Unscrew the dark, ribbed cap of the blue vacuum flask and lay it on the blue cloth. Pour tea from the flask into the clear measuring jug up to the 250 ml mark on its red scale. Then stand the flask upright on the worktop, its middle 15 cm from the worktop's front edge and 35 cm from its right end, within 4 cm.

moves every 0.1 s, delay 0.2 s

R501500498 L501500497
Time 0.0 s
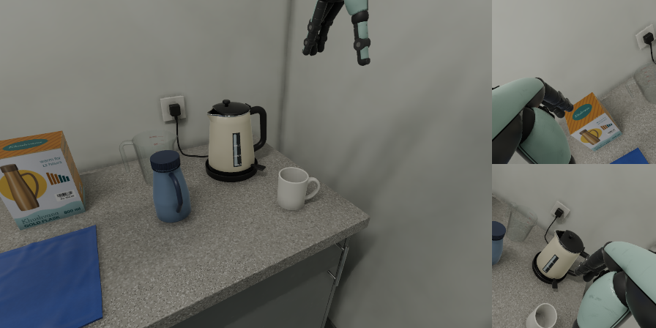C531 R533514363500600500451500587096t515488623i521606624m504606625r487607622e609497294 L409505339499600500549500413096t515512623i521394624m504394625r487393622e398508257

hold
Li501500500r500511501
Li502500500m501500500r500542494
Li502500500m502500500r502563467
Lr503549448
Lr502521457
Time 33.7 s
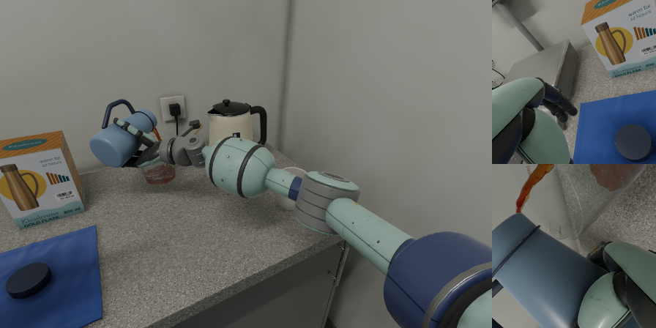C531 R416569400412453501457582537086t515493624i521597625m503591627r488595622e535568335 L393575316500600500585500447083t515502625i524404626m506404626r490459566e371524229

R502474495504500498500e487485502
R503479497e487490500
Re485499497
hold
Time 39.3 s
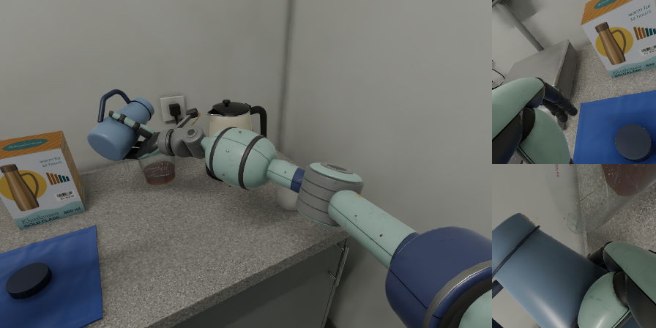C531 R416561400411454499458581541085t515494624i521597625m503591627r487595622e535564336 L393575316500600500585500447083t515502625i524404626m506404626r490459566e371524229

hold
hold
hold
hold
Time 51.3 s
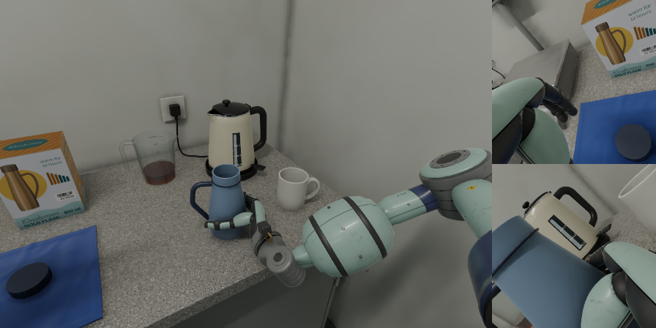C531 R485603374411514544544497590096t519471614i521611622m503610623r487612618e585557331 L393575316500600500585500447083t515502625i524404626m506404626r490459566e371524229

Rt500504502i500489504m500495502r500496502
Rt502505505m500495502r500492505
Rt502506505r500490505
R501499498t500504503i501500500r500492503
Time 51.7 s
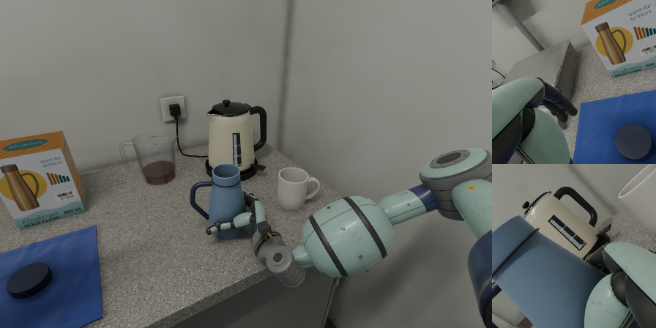C531 R485603374411514544544497590096t514467609i521605624m504611622r488613618e585557331 L393575316500600500585500447083t515502625i524404626m506404626r490459566e371524229

R504496497t498502502i500501500m500499501r500495501
R508492495t499501501i500501500
R515485492m500500499r500501500
R520480489t501497497i500505498m500505497r500506498
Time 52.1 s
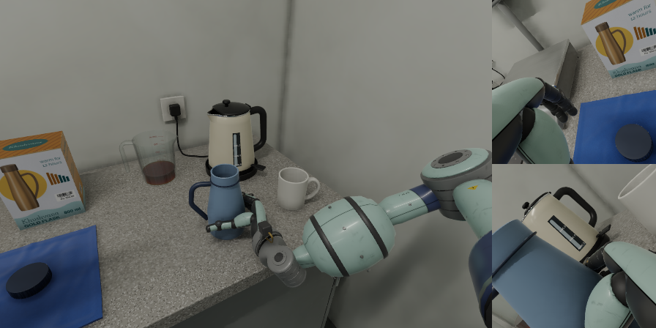C531 R486602373411514544544497590096t514472613i521601626m504609623r488604622e587556330 L393576316500600500585500447083t515502625i524404626m506404626r490459566e371524229

R525476487t501493494i500513494m500512493r500511495e521487489
R528473486i500517490m500512492r500514492
R529471486t500496496i500516491m500508495r500509495
R528471485t500498499i500510492r500509494
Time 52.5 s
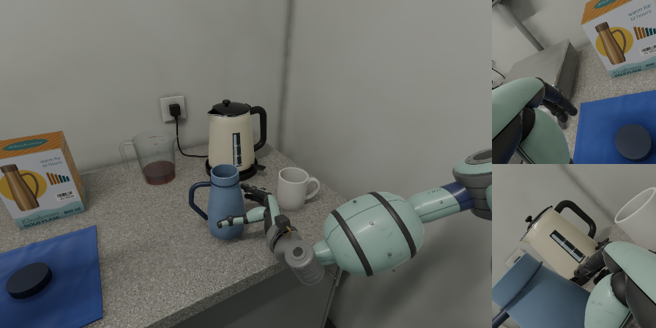C531 R495593369411514544544497590096t515467609i521608623m504617619r488612618e600551322 L393575316500600500585500447083t515502625i524404626m506404626r490459566e371524229

R524475487t500500501
R517483491t500501502
R509491495t500502502
Rt500502502
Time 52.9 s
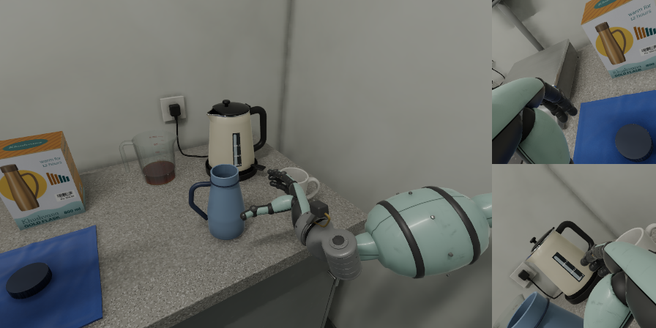C531 R506582364411514544544497590096t515465608i521621614m504622615r488623611e613549311 L393575316500600500585500447083t515502625i524404626m506404626r490459566e371524229

R501499500t500502502
Rt500503502
Rt500503502
Rt500503502
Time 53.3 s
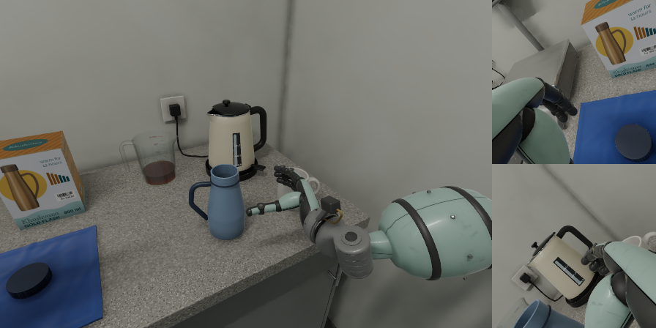C531 R507581363411514544544497590096t515468611i521622614m504622615r488623611e615548309 L393576316500600500585500447083t515502625i524404626m506404626r490459566e371524229

hold
hold
hold
hold
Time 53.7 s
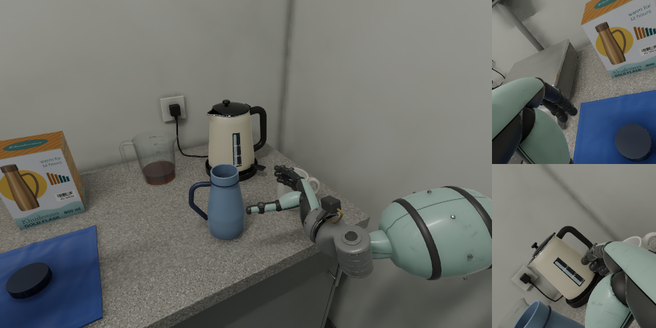C531 R507580363411514544544497590096t515471613i521622614m504622615r488623611e615548309 L393576316500600500585500447083t515502625i524404626m506404626r490459566e371524229

hold
hold
hold
hold
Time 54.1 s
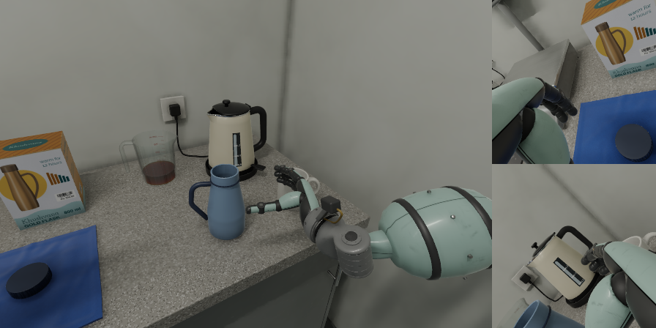C531 R507580363411514544544497590096t515471613i521622614m504622615r488623611e615548309 L393576316500600500585500447083t515502625i524404626m506404626r490459566e371524229

hold
hold
hold
hold
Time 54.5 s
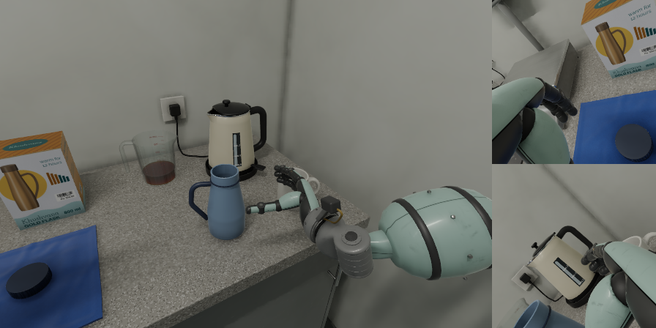C531 R507580363411514544544497590096t515471613i521622614m504622615r488623611e615548309 L393576316500600500585500447083t515502625i524404626m506404626r490459566e371524229

done
